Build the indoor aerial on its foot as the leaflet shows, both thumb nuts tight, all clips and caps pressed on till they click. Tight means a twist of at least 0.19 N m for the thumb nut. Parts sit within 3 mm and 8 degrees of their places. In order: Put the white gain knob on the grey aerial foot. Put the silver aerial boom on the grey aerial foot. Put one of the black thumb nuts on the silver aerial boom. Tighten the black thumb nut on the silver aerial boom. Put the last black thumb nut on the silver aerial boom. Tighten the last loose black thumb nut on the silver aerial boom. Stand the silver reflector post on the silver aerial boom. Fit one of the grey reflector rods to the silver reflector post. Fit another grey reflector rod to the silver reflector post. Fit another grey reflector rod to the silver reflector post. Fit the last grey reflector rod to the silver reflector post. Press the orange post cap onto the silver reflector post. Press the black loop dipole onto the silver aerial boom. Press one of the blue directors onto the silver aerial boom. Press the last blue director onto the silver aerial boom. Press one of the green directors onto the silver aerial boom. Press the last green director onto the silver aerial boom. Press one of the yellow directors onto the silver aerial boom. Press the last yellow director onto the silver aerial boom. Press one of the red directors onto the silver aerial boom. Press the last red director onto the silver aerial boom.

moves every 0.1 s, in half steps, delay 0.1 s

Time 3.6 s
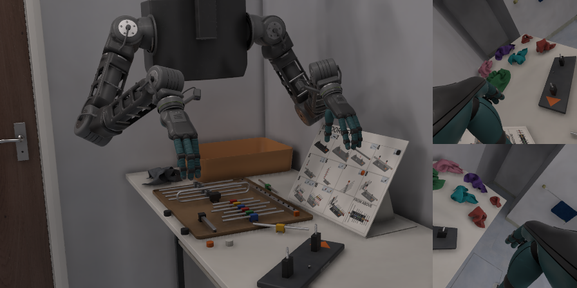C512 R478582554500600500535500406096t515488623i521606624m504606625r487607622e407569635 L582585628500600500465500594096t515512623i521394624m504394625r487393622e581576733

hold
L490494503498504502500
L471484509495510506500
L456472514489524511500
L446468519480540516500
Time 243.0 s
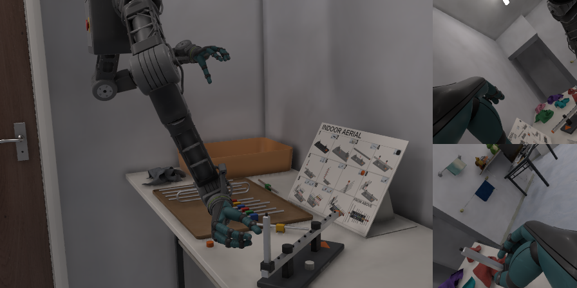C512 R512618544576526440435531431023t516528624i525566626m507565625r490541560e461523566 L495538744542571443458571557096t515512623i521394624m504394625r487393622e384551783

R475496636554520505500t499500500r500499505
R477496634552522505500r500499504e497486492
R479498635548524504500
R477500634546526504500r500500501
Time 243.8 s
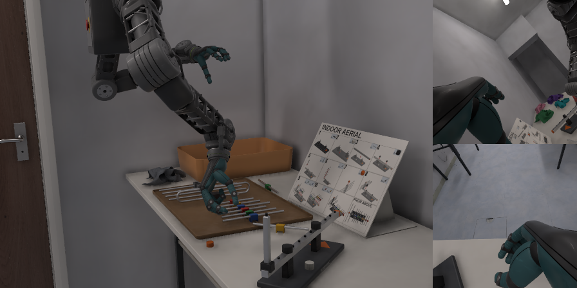C512 R501619601551570450417554490023t515528624i524566626m506565625r490540566e460526567 L495538744542571443458571557096t515512623i521394624m504394625r487393622e384551783

R481502635535532507500
R479502633533534509500e485562551
R479504635531534511500e482566559
R481504633529536511500
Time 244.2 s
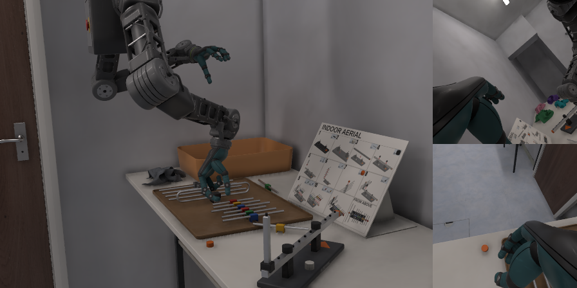C512 R496620634533585460415545527023t515528624i524566626m506565625r490540566e457539578 L495538744542571443458571557096t515512623i521394624m504394625r487393622e384551783

R481504633525536510500
R481504633525536512500
R479504635523534512500
R481504633521534512500e484548585
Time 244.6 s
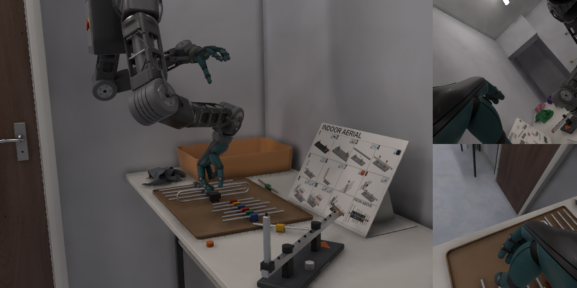C512 R492621659517593467421533552023t515528624i524566626m506565625r490540566e455550593 L495537744542571443458571557096t515512623i521394624m504394625r487393622e384551783

R481506633519534514500e484544589
R479506633517536514500e486538589
R479506633515534513500e488530589
R479504633513532513500e489524591
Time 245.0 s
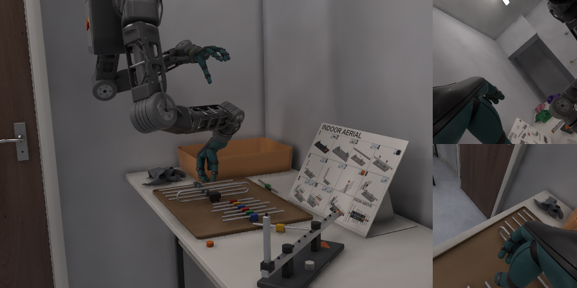C512 R487623687501597477434518573023t515528624i524566626m506565625r490540566e452559612 L495538744542571443458571557096t515512623i521394624m504394625r487393622e384551783

R479506633511532513500e506516583
R479506633511530515500e536506564
R479506633509530515500e559496554
R482506631507528513500e554494561
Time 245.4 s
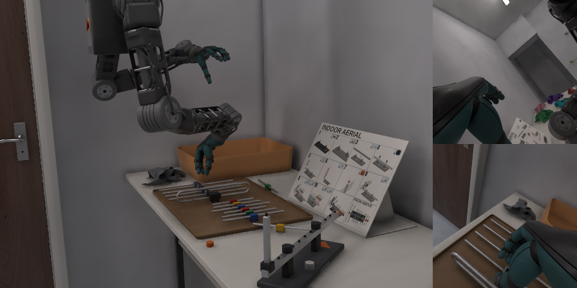C512 R482624716486598484451507587023t515528624i524566626m506565625r490540566e459560628 L495538744542571443458571557096t515512623i521394624m504394625r487393622e384551783

R480506631507524513500e528494583
R478506628507520511500e509492595
R479506613503512506500e516486584
R484504585e530482563
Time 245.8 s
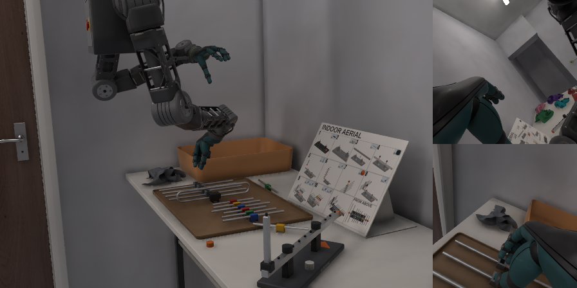C512 R477625743476597490463500593023t515528624i524566626m506565625r490540566e464558646 L495538745542571443458571557096t515512623i521394624m504394625r487393622e384551783

R494504546e525486532
R499502516
hold
hold
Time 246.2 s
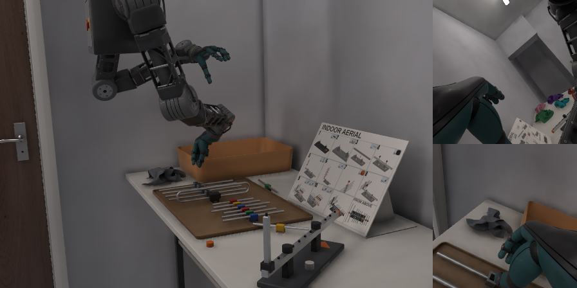C512 R476625749476597490463501593023t515528624i524566626m506565625r490540566e467556651 L495538744542571443458571557096t515512623i521394624m504394625r487393622e384551783

hold
Re515498491
Re533492487
Re542488486
R500500500e543484488
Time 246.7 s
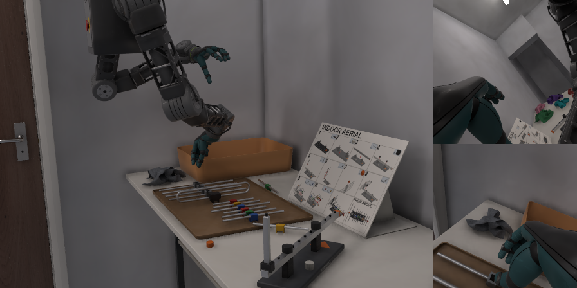C512 R476625749477597490463501593023t515528624i524566626m506565625r490540566e473555649 L495537744542571443458571557096t515512623i521394624m504394625r487393622e384551783

Re535486491
hold
hold
hold
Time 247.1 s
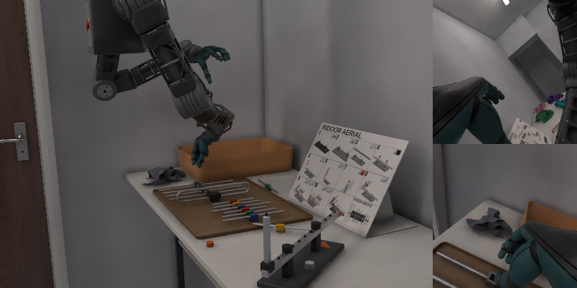C512 R476625749477597490463500593023t515528624i524566626m506565625r490540566e477553649 L495538744542571443458571557096t515512623i521394624m504394625r487393622e384551783

R496522502502502500500t500498500i500502499m500503500
R494546503
R490560503i500501500e489498527
R489560505e499490532
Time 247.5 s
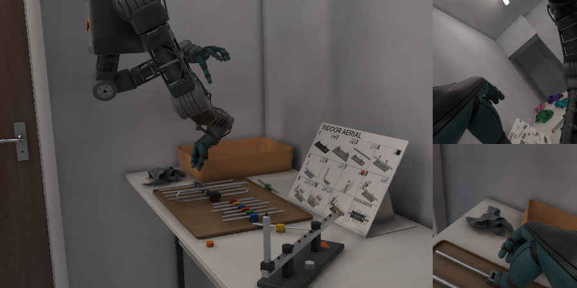C512 R475631749476597491464500593026t515526624i524567625m506568625r490540566e475553652 L495538744542571443458571557096t515512623i521394624m504394625r487393622e384551783

R496554502e507488531
R498542502e508488527
R502534500e506490525
R500528500e504490522
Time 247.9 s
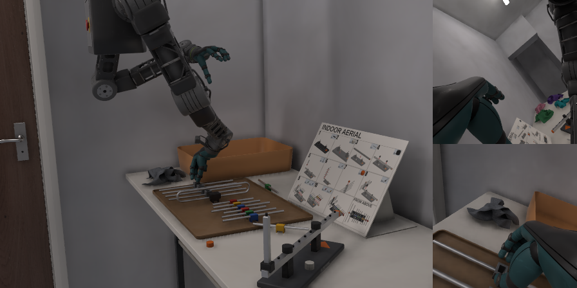C512 R474643750476597491464500593027t515526624i524567625m506568625r490540566e476551658 L495538744542571443458571557096t515512623i521394624m504394625r487393622e384551783

R500518500
R500506500
hold
hold
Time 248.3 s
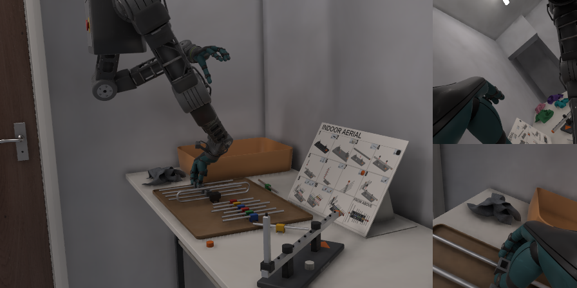C512 R474645750476597492464499593027t515526624i524567625m506568625r490540566e476550660 L495537744542571443458571557096t515512623i521394624m504394625r487393622e384551783

Rt500505500i500495500m500496500
hold
Rt500505500i500495500m500496500
Rt500499500i500499500m500496500
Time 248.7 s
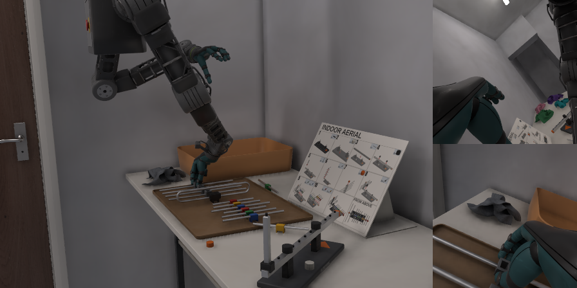C512 R474645750476597492464499593020t515529624i524564626m506565625r490540566e476550660 L495538744542571443458571557096t515512623i521394624m504394625r487393622e384551783

R502490500t501503499i499497499m500499500
R502470500t501512497i499494498m500497498r500500498e525498474
R503450486498506498500t502520494i498491497m500494497r500500497e540500441
R507436465496516498500t502520493i498491497m500492496
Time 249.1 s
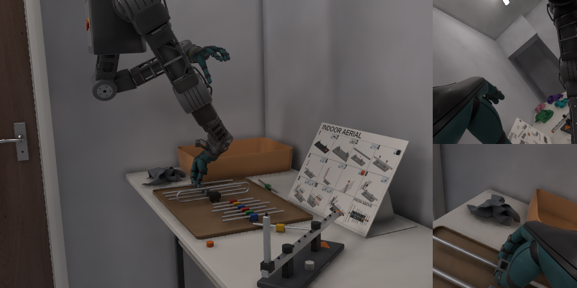C512 R475639749477597491466500594018t514531624i524562625m506564625r490540564e481550654 L495537745542571443458571557096t515512623i521394624m504394625r487393622e384551783

R509432443494528495500t503519494i498490497m499491497r500500497
R513436421491542493500i499489497r500500497
R517440407487554491500
R518444389487562489500t502519494r500501497
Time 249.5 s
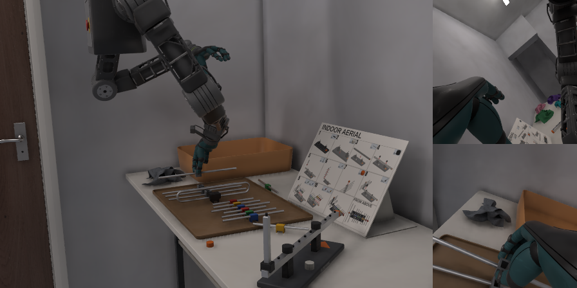C512 R477627736480598491488506599017t515531624i524562626m506563625r490540561e486550628 L495537745542571443458571557096t515512623i521394624m504394625r487393622e384551783

R523446380487568487500
R526450372485570485500
R528454370487570485500r500501498
R528460368487568485500
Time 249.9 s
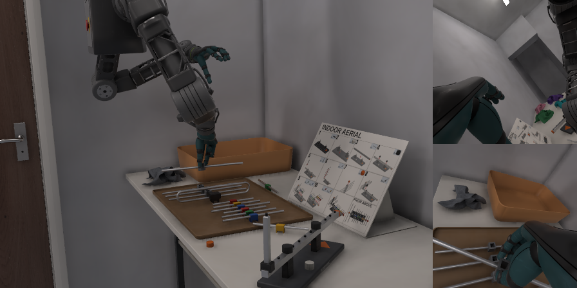C512 R483615707486599491543514589017t514531624i524562626m506563625r490542558e475548599 L495537744542571443458571557096t515512623i521394624m504394625r487393622e384551783

R529464364487568485500
R527466364489568485500r500501499
R527468364491568485500
R529470364491566485500e463438422
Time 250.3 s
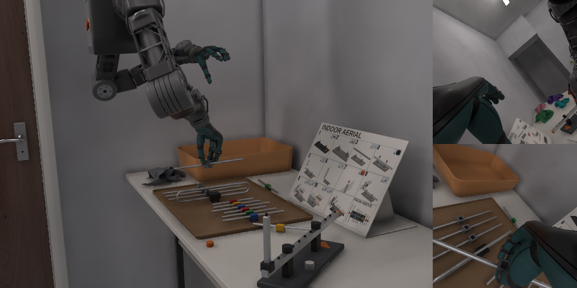C512 R489607679492599491581512557017t514531624i524562626m506563625r490543556e462539579 L495537744542571443458571557096t515512623i521394624m504394625r487393622e384551783

R529472362491566485500e474432431
R529474362493568485500e482428438
R527476360493568485500
R529478360493568485500
